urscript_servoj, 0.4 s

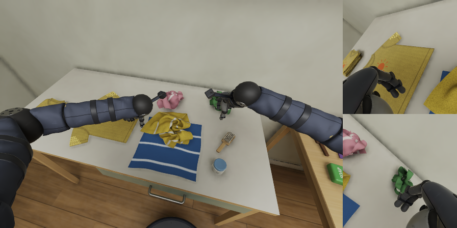R joints 62 51 -69 112 40 -79 66, 560 -219 174, 0 0 -100, 99 -13 0, 43, tips 15 18 124, 24 76 125, 6 76 125, -10 40 66, -22 39 60. L joints 72 31 -91 100 39 -97 113, 556 156 113, 0 0 -100, -74 -67 0, 43, tips 14 -18 124, 24 -76 126, 6 -76 125, -10 -40 66, -21 -39 60. Torso joints 784. Base. Head 0 49. Camera 129 0 653, 66 0 -75, 0 -100 0
servoj([1.0853, 0.8877, -1.2036, 1.9518, 0.7015, -1.3843, 1.1583]) # right
rq_move(140) # right
set_thumb([0.015, 0.018, 0.124]) # right
set_index([0.024, 0.076, 0.125]) # right
set_middle([0.006, 0.076, 0.125]) # right
set_ring([-0.010, 0.040, 0.066]) # right
set_little([-0.022, 0.039, 0.060]) # right
servoj([1.2608, 0.5468, -1.5936, 1.7532, 0.6828, -1.6964, 1.9678]) # left
rq_move(142) # left
set_thumb([0.014, -0.018, 0.124]) # left
set_index([0.024, -0.076, 0.126]) # left
set_middle([0.006, -0.076, 0.125]) # left
set_ring([-0.010, -0.040, 0.066]) # left
set_little([-0.021, -0.039, 0.060]) # left
set_torso([0.784])
set_base([0.000, 0.000, 0.0000])
set_head([-0.0006, 0.8499])

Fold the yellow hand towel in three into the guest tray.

servoj([1.0981, 0.7477, -1.2208, 1.8601, 0.6532, -1.4304, 1.1938]) # right
rq_move(139) # right
set_thumb([0.015, 0.017, 0.124]) # right
set_ring([-0.010, 0.040, 0.065]) # right
set_little([-0.021, 0.039, 0.060]) # right
servoj([1.1876, 0.3889, -1.5705, 1.5231, 0.6784, -1.7610, 2.1204]) # left
set_thumb([0.015, -0.018, 0.124]) # left
set_index([0.024, -0.075, 0.126]) # left
set_base([0.000, 0.000, 0.0001])
